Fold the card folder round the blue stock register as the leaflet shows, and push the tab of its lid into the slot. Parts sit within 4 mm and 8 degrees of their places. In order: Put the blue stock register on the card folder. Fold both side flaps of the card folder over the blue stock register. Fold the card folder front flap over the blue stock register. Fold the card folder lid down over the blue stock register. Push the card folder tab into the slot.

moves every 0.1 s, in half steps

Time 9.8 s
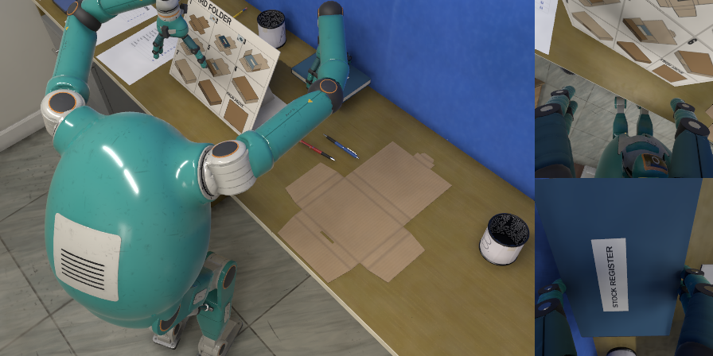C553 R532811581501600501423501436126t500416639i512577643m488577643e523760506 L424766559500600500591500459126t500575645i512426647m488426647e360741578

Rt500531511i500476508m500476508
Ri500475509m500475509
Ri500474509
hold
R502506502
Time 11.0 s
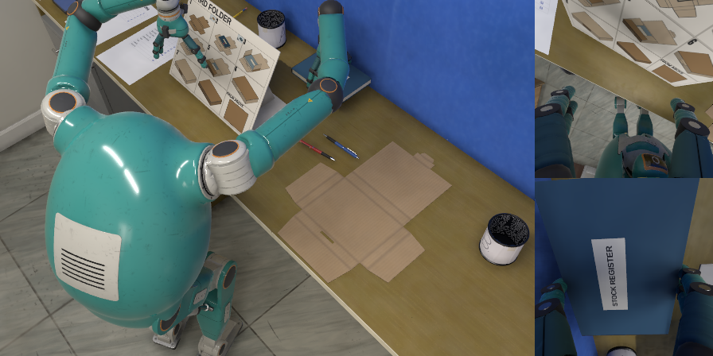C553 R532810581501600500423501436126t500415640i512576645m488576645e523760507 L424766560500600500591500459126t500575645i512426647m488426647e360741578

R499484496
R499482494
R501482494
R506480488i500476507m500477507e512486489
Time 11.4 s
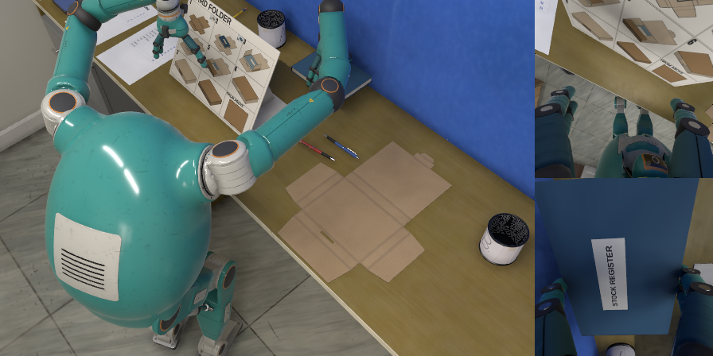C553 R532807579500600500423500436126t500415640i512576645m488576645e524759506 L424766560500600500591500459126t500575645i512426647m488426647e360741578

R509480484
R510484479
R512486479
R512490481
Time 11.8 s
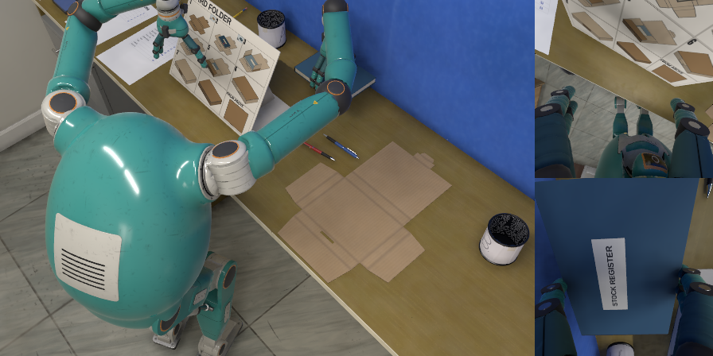C553 R535805575500600500423500436126t500415640i512576645m488576645e527757502 L424766560500600500591500459126t500575645i512426647m488426647e360741578

R509494486
R504496491
hold
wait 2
R502496498
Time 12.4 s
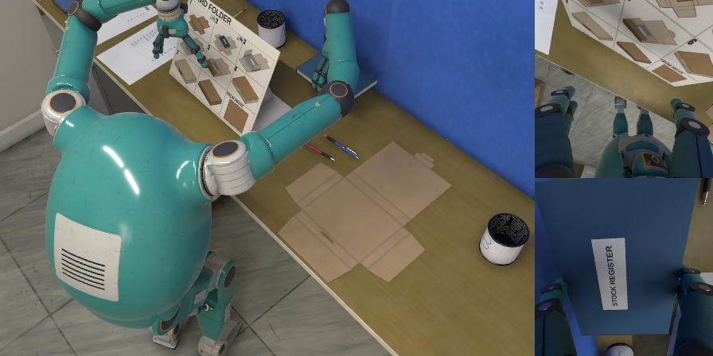C553 R536804574500600500423500436126t500415640i512576645m488576645e529757500 L424766560500600500591500459126t500575645i512426647m488426647e360742578

R506496490
R510496481
R514496472
R517496459
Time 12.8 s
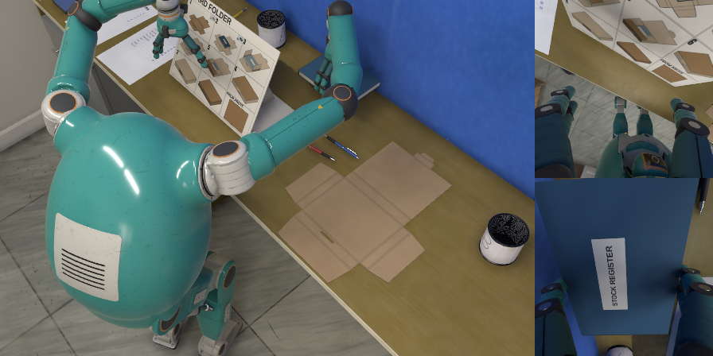C553 R538804570500600500423500436126t500415640i512576645m488576645e531757496 L424766560500600500591500459126t500575645i512426647m488426647e360742578

R521496450
R524494441
R526494435
R528494432
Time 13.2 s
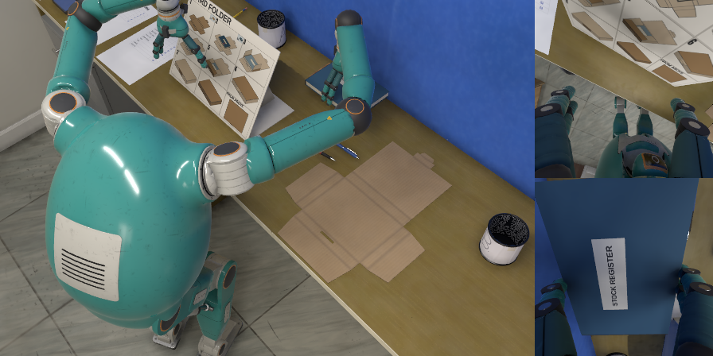C553 R543804557500600500423501436126t500415640i512576645m488576645e539757483 L424766560500600500591500459126t500575645i512426647m488426647e360742578

R524496433e526484433
R520496436
R518496436
R516496435
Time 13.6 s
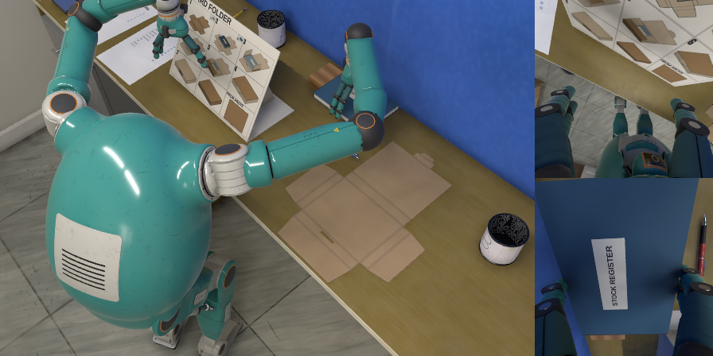C553 R548803543500600501423501436126t500415640i512576645m488576645e543754469 L424766560500600500591500459126t500575645i512426647m488426647e360742578

R513498431
R509498432
R505500431
R504502429
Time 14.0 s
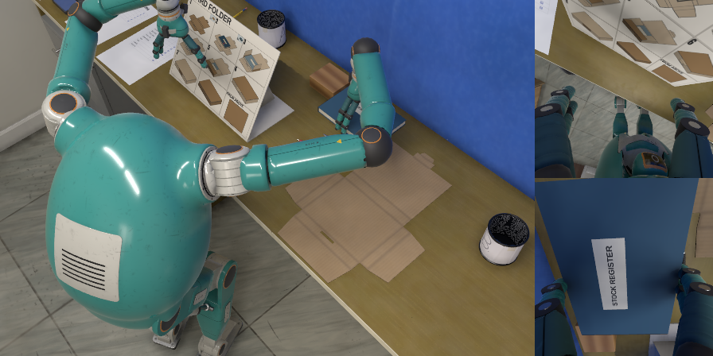C553 R550804530500600501423501436126t500415640i512576645m488576645e545749453 L424766560500600500591500459126t500575645i512426647m488426647e360742578

R504502427500502500500
R502502426
R500500426
R496500427
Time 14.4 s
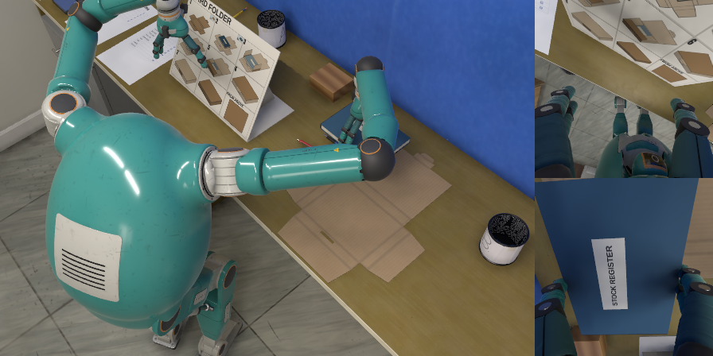C553 R551805512501600501423501437126t500415640i512576645m488576645e543741438 L424766560500600500591500459126t500575645i512426647m488426647e360742578

R494502428
R491502426
R489504427500500500500
R488504429
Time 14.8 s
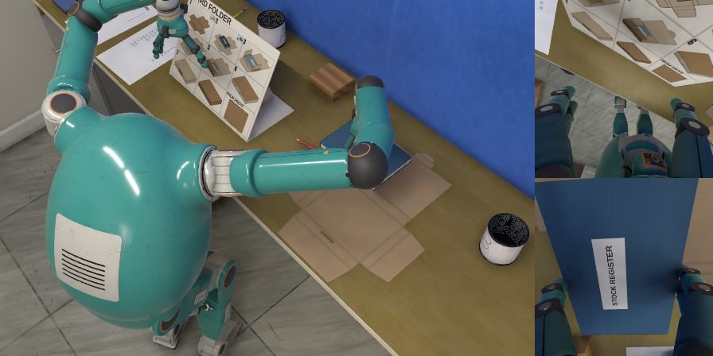C553 R549806496501600501423501436126t500415640i512576645m488576645e536728425 L424766560500600500591500459126t500575645i512426647m488426647e360742578

R488506431
R485508434e462462457
R481508435
R477510435
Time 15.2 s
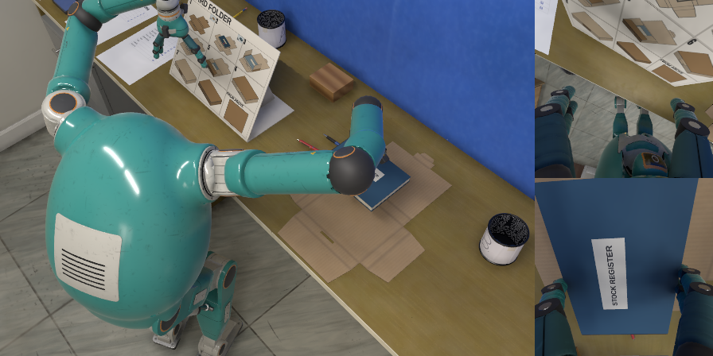C553 R546808482501600501423501436126t500415640i512576645m488576645e527719415 L424766560500600500591500459126t500575645i512426647m488426647e360742578

R473516436
R473518436
R477518435
R483518442
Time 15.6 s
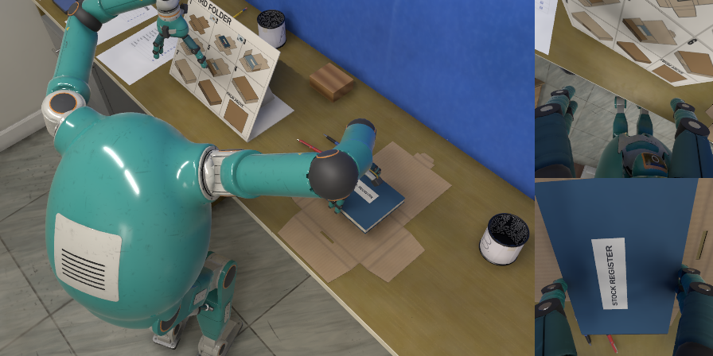C553 R541812469501600501423501436126t500415640i512576645m488576645e518713409 L424766560500600500591500459126t500575645i512426647m488426647e360742578

R487518452
R491518461
R495516468
R497510480
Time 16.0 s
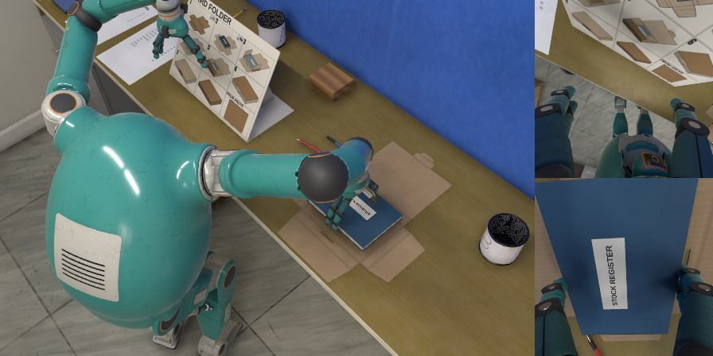C553 R538817459501600501423501437126t500415640i512576645m488576645e514711406 L424766560500600500591500459126t500575645i512426647m488426647e360742578

R499504488
hold
hold
hold
R500498498
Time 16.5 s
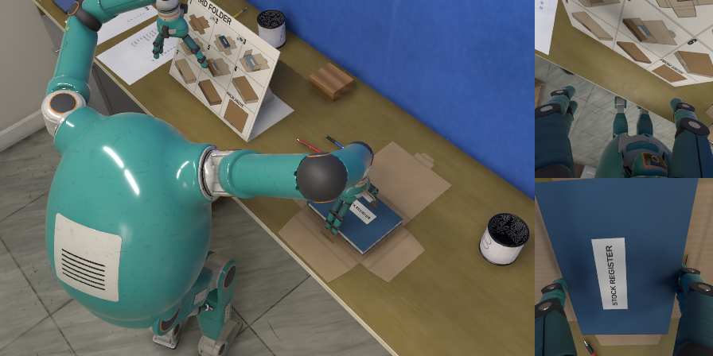C553 R538818457500600501423501437126t500415640i512576645m488576645e513710406 L424766560500600500591500459126t500575645i512426647m488426647e360742578

R498502498500502498500
R498506498
R498506498
R498506498
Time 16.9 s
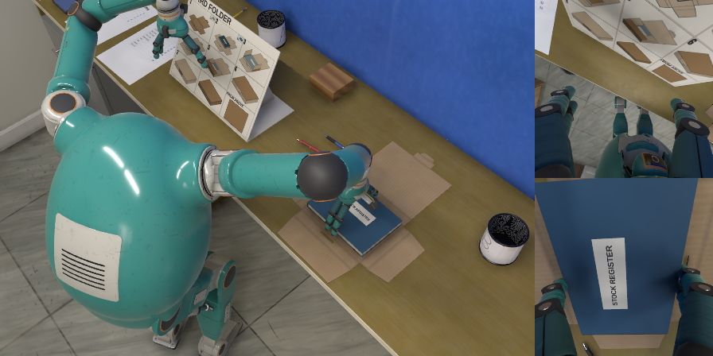C553 R538820457501600501422501437126t500415640i512576645m488576645e514710407 L424766560500600500591500459126t500575645i512426647m488426647e360742578

R498504500
R500504500
R500502500
R500502500
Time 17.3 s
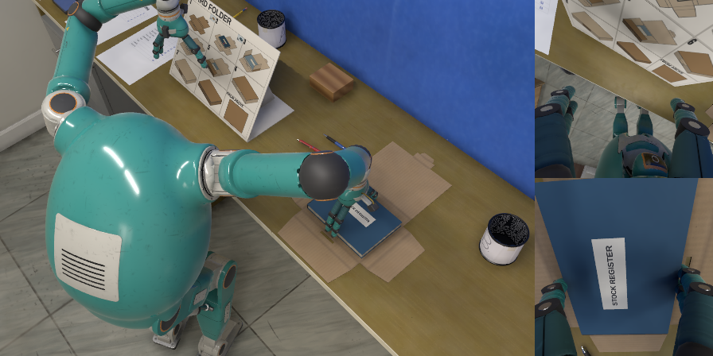C553 R538821456501600501422501437126t500415640i512576645m488576645e514711407 L424766559500600500591500459126t500575645i512426647m488426647e360742578

hold
R500502500
R500498500
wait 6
R498498502500498500500
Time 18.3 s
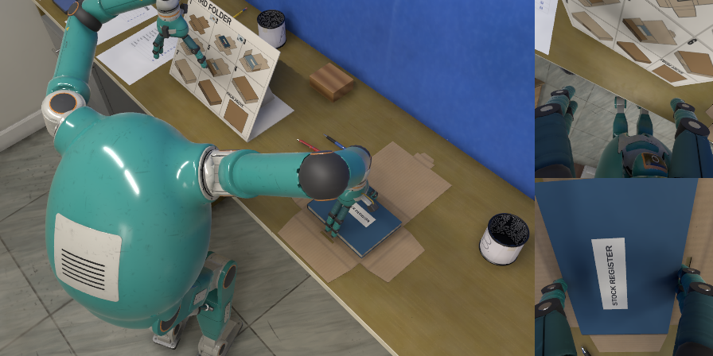C553 R538821456502600501422502437126t500415640i512576645m488576645e514711407 L424766559500600500591500459126t500575645i512426647m488426647e360742578

R498500502
hold
hold
R500498500
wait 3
R500500500t500518508i500486505m500486505
Rt500503502i500498501m500498501
Rt500499499i500501499m500501499
Rt500498498i500502498m500502498
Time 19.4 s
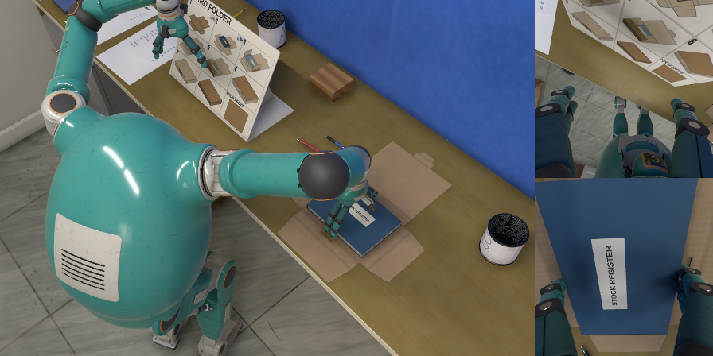C553 R538821457502600501423502437126t500413639i512578644m488578644e514711407 L424766559500600500591500459126t500575645i512426647m488426647e360742578

Rt500498498i500503498m500503498
Ri500502499m500502499
Rt500494496i500509495m500509495
Rt500497498i500508495m500508495
Rt500499499
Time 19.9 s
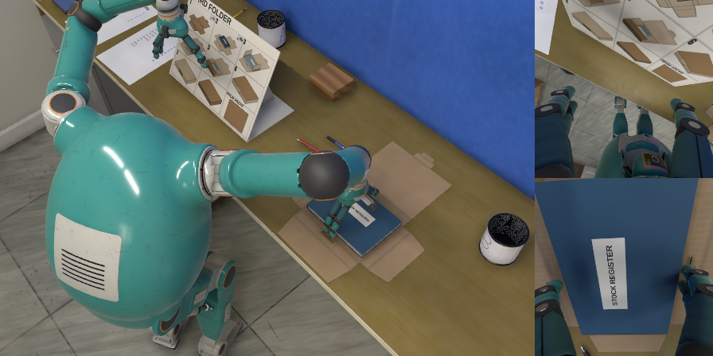C553 R538821457502600501423502437126t500408635i512585640m488585640e514711407 L424766559500600500591500459126t500575645i512426647m488426647e360742578

Rt500502501
Rt500500499i500503497m500503497
R498496500t500500499
R498490500
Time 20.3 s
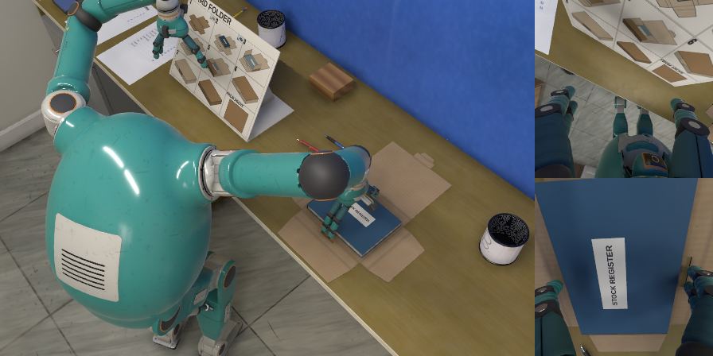C553 R538821457502600501423502437126t500409635i512588637m488588637e514711407 L424766560500600500591500459126t500575645i512426647m488426647e360742578

R498480502
R500474502i500501500m500501500e486500485
R500470502500502500500e485514471
R499470504e493544450
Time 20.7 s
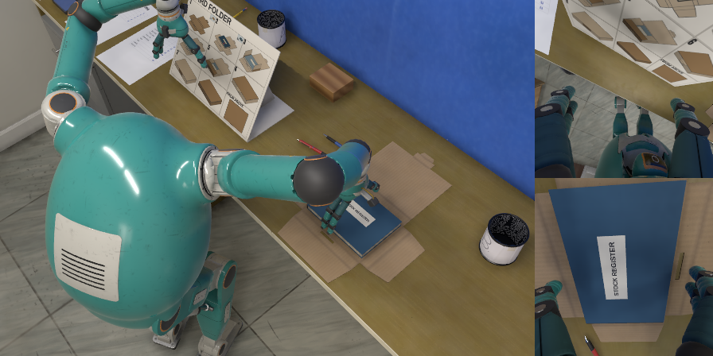C553 R538815457502600501422502437126t500409635i512590636m488590636e511711403 L424766560500600500591500459126t500575645i512426647m488426647e360742578

R500470508500506502500e501558449
R501466514498516502500e505546466
R499462515498524502500t500500501e508550473
R498458519498526500500e512546481
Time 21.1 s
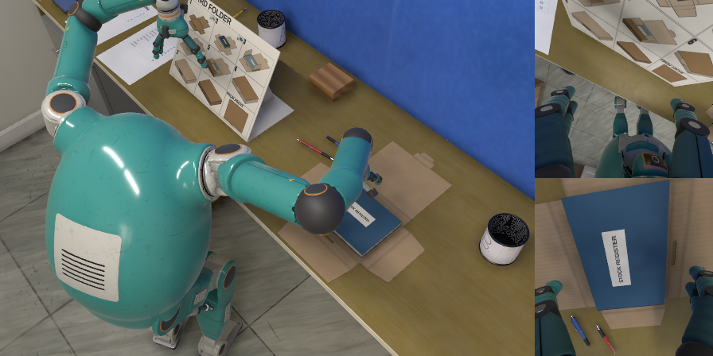C553 R537808460500600501416501446126t500409635i512590636m488590636e512723394 L424766560500600500591500459126t500575645i512426647m488426647e360742578

R499460525500526500500
R498470527500522502500
R497480521498516502500
R498490511
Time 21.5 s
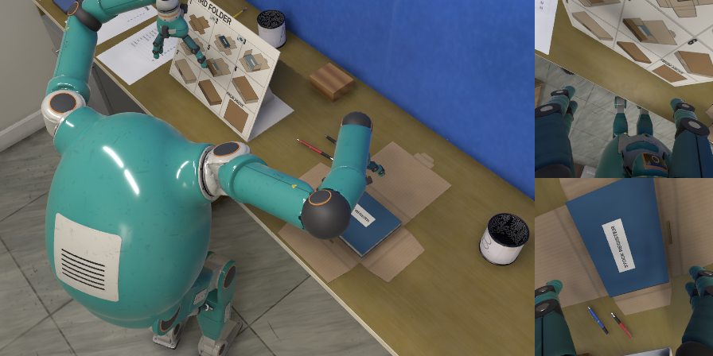C553 R537801465500600500408500460126t500409636i512590636m488590636e515725395 L424766560500600500591500459126t500575645i512426647m488426647e360742578

hold
hold
hold
R500500502 B499499499
B498496496
